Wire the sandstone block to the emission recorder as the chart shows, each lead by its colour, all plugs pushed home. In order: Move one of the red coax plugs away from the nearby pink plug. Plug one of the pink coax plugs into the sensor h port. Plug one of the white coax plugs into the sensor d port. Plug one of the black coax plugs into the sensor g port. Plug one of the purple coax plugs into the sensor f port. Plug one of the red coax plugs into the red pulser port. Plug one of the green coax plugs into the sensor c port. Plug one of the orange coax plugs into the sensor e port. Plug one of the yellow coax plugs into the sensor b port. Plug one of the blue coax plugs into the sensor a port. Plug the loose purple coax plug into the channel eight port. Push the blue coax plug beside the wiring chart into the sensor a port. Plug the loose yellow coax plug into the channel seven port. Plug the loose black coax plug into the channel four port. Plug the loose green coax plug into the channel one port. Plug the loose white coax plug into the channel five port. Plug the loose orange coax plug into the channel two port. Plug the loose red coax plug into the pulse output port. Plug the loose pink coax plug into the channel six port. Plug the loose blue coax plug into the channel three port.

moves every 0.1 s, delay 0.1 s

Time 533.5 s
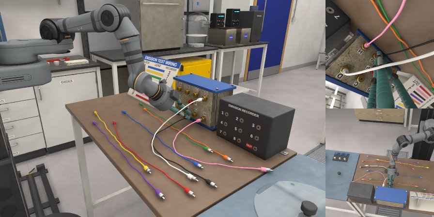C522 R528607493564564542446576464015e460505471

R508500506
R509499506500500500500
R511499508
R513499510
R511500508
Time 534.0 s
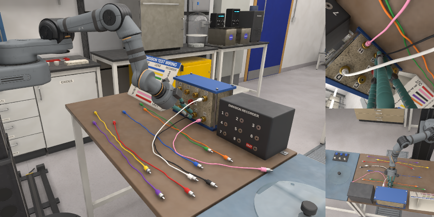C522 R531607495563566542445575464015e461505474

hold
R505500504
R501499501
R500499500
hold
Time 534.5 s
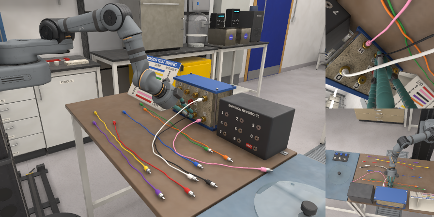C522 R531607495563565542445576464015e461505473

hold
hold
hold
hold
hold
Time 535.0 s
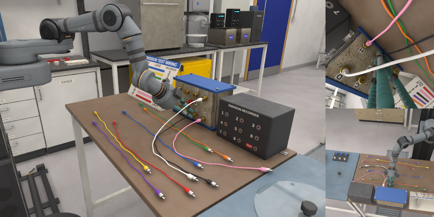C522 R531607495564565542446576464015e461506473

hold
hold
hold
hold
hold
hold
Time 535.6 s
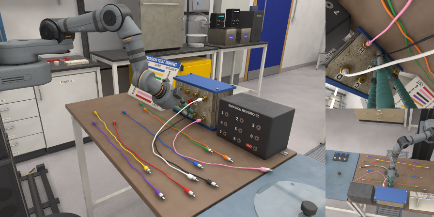C522 R531607495564565542446576464015e461506473

hold
hold
hold
hold
hold
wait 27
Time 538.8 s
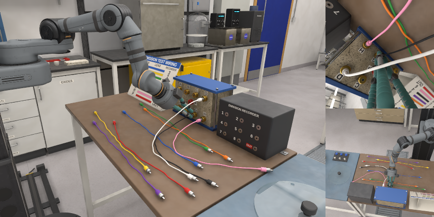C522 R531607495564565542446576464015e461506473

hold
R499500501500500500515
R499499500500500500513
R498498499
R495495496
R490492494500499500500
R476488492500496500500
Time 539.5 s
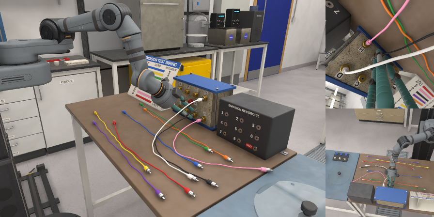C522 R529605494564565542446576464028e459503472

R462486492500491500500
R453489492500484500500e490485467
R448494493501477500500
R447499494501474500500
R445501496501473501500
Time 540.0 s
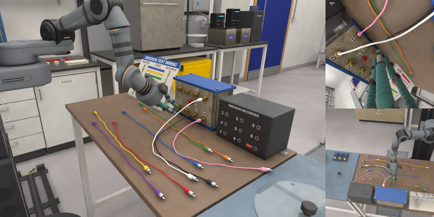C522 R507600490551565556458576451028e454496456

R443502500501473501500
R443503501501473501500
R444504499501472500500
R445505497501472501500
R444505496501473501500
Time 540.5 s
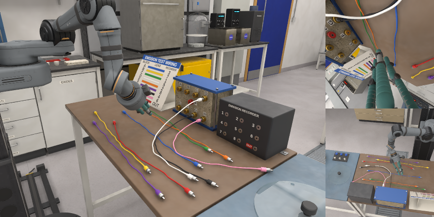C522 R477601489519565574486576437028e452497443

R444504495500473501500
R444504495500473501500
R444506496500473501500
R445507498500473501500
R447507499500473501500
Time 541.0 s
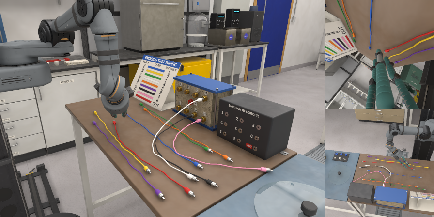C522 R448604487483564575516577438028e453499439

R455508499499476500500
R464509499499480500500
R477510500500487501500
R488509502500493501500
R496505501
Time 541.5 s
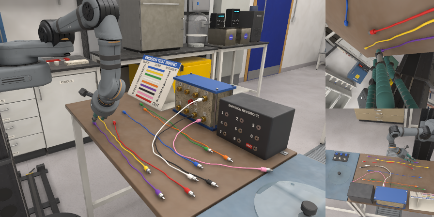C522 R429608487459564565535577447028e456502442

hold
hold
R498501502
R496501505
R493502510
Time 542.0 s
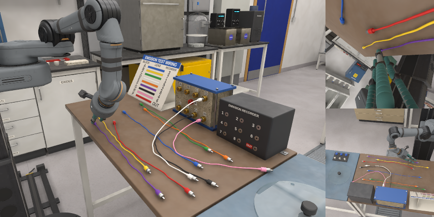C522 R428609487458564564536577447028e456503442

R491503513
R490506514499501501500
R491508512
R494510508500500500500
R497512503
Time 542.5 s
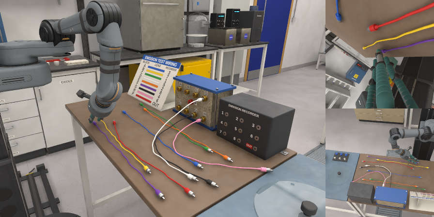C522 R423612494458564564535577446028e456506445

R500510500
R500506500500500500472
R501503500
R501504500
hold
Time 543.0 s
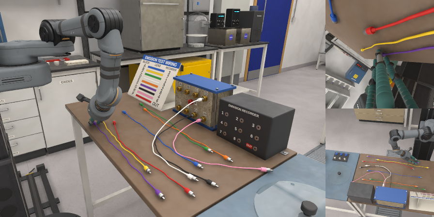C522 R422615494458564564535577447028e457509445

hold
hold
hold
hold
hold
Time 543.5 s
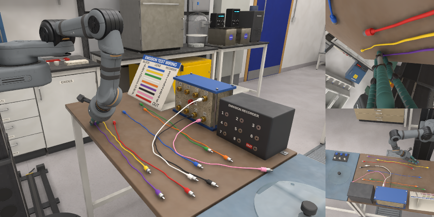C522 R423616494458564564535577446017e457510445

hold
hold
hold
hold
hold
hold
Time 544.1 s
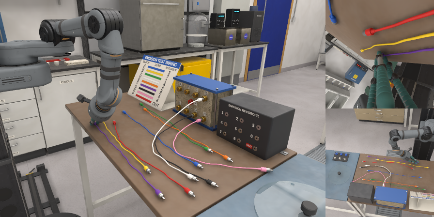C522 R423616494458564564535577446016e457510445

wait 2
R502493501
R505483502500502500500
R512468502500508500500
R520456502500514500500
R531452503501520500500
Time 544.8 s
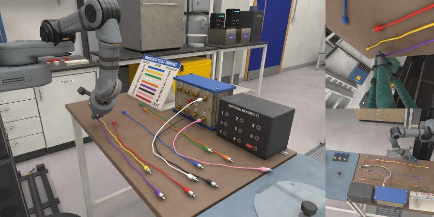C522 R428604495465565567530576442016e453496445

R541456505502525500500
R550465505502527500500
R557474504502528500500
R562482504501528500500
R565487504501528500500
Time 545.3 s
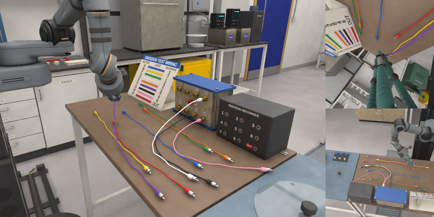C522 R458586498503565576496576435017e445481449

R564492504501528499500
R564496504500528499500
R564499504500528499500
R565502504500528499500
R564507505500528498500
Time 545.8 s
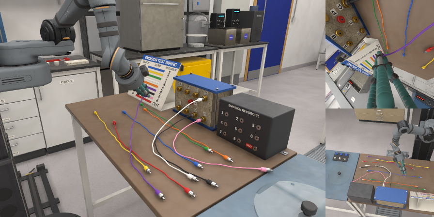C522 R492585500539564566466577446017e447481461

R563514506499528499500
R557525506499527499500
R549534506499525499500
R534538505499518499500
R520537504499511500500
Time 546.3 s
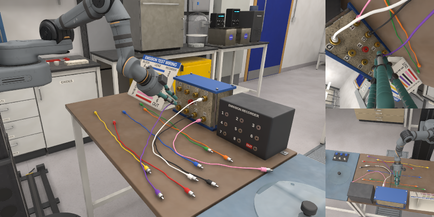C522 R516599504561564547449577462017e454495476

R509528503
R504518502
R501509501499501500500
hold
hold
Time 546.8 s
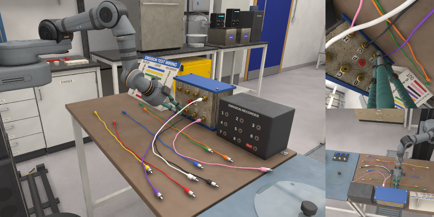C522 R519607505563564543447576464016e456503479

hold
R500501500
hold
hold
hold
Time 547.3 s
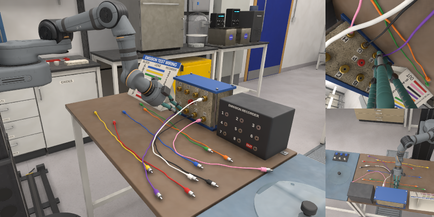C522 R519607505563564543447576464016e456503479

hold
R503501501
R506502502
R507502504
R507500504
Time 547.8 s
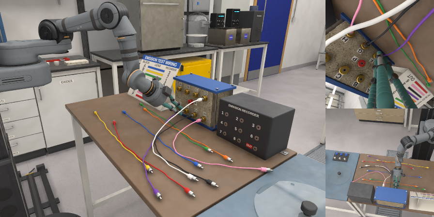C522 R521608506563564543447576464016e457504480

R507500505
R508500506
R511500507501500499500
R512501508
R511501507
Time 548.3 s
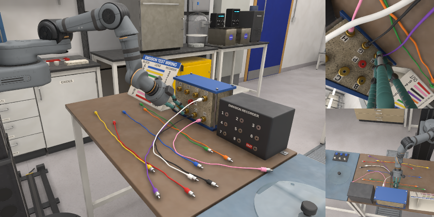C522 R523608507562565543446576463016e458505482

R509500506
R504500503
R500500500
R499501499
hold
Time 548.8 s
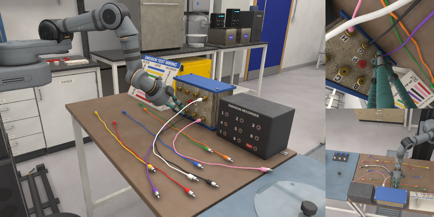C522 R523608507563564543447577464016e458505481

hold
R499500500
hold
hold
hold
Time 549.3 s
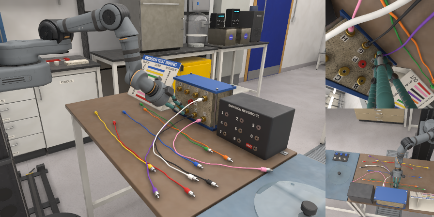C522 R523608507564564543447577464016e458505481

hold
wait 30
R499500499500500500515
R498499498500500500512
R494495496
R491488495
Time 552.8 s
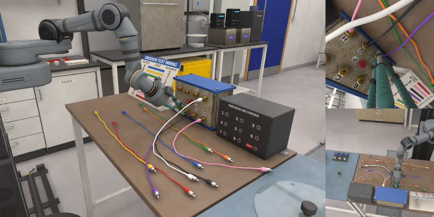C522 R521607506564564543447577464028e457504480

R481479491500496500500e493476485
R470470487500491500500
R464465484500485500500
R461464484501479501500
R458466487501476501500
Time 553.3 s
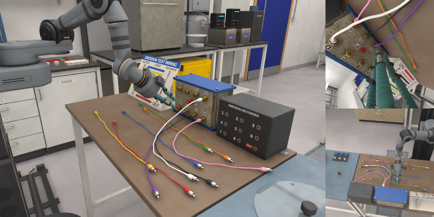C522 R506592499554564554455577454028e451488468

R455470489501475501500
R450479489501475500500
R447491488501475500500
R447505486501475501500
R450516485501474501500
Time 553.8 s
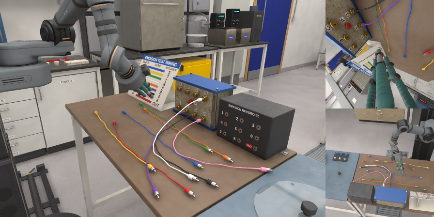C522 R479584493526565572479576439028e445480452

R453526486501474501500
R455531488501475501500
R457534489500476501500
R459535489499476500500
R466533493499478500500
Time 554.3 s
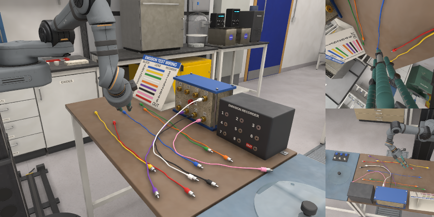C522 R456599486492564577507577437028e451495439

R474529498499482501500
R484521501499489501500
R492513502499495500500
R497506501
hold
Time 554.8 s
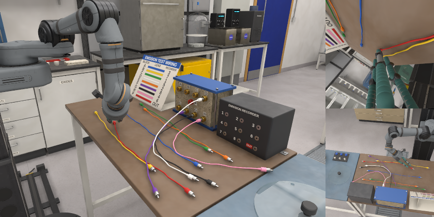C522 R448609486478564574518577439028e455504439

hold
R500500500
hold
R499500502
R498501506
R497502512
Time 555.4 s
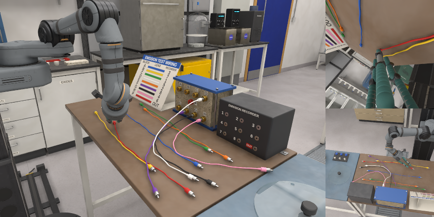C522 R447609487478564573518577438028e455504440

R496502516500501500500
R495505518
R495508516
R497511510
R500512503
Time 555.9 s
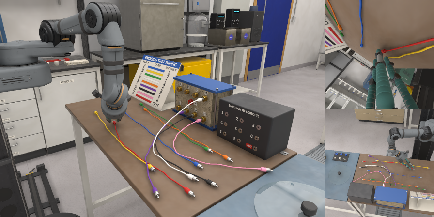C522 R445613495479564574518577438028e456507444

R501509500
R500505500500500500472
R500503500
R500503500
hold
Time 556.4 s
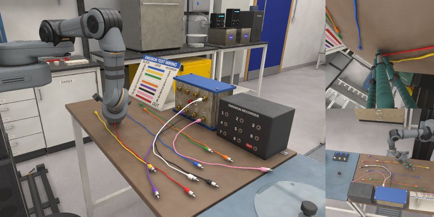C522 R445616495479564574518577438018e457510444

hold
hold
hold
hold
hold
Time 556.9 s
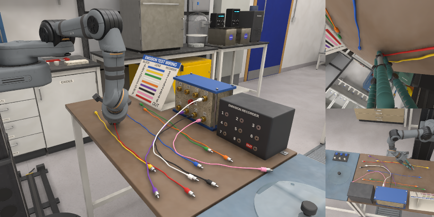C522 R445616495479564574518577438017e457510444

hold
hold
R502493500
R505483500500502500500
R511468501500507500500
R517457501500513500500
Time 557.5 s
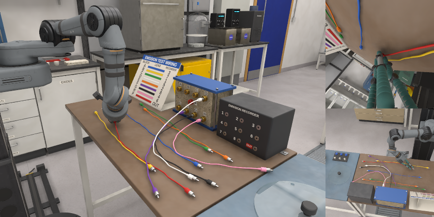C522 R447611495481564574516576438017e455502445

R525452501501518500500
R534452501502523500500
R543456501501525500500
R549462500501525500500
R554470501501525500500
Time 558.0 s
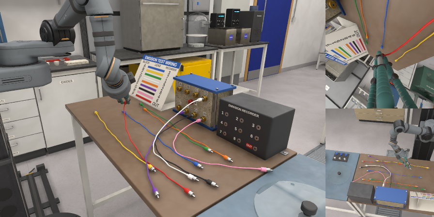C522 R464587495510565575492576435017e445480451

R557477501501526499500
R559484501501526499500
R560488501501526499500
R561495501500526499500
R562503500499526499500
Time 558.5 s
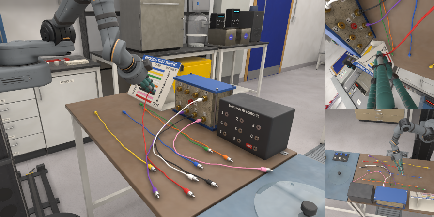C522 R498577496545564562462576448017e444476464

R558515501499525499500
R551526502499523499500e518524526
R537532501499517499500e518529518
R523533500499510499500e516529510
R511526500e511524504
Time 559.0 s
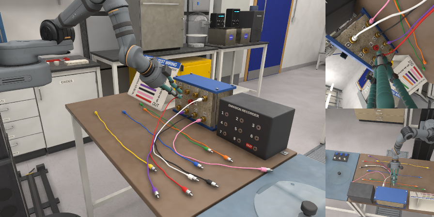C522 R520588497562564545448577463017e453488474

R504516501
R501508501
hold
hold
hold
